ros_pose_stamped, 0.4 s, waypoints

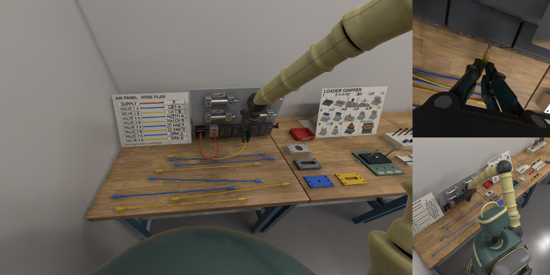R 716 -153 85, 11 2 -99, 17 -98 0, 12. Head 6 43. Camera 133 8 610, 73 7 -68, 10 -100 0
pose: {position: {x: 0.7156, y: -0.1534, z: 0.0846}, orientation: {x: -0.995, y: -0.088, z: -0.056, w: 0.005}}
gripper: {position: 0.0116}
head: {pan: 0.099, tilt: 0.751}

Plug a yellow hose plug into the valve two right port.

pose: {position: {x: 0.7196, y: -0.1527, z: 0.0849}, orientation: {x: -0.995, y: -0.088, z: -0.056, w: 0.005}}
gripper: {position: 0.0000}
head: {pan: 0.096, tilt: 0.749}
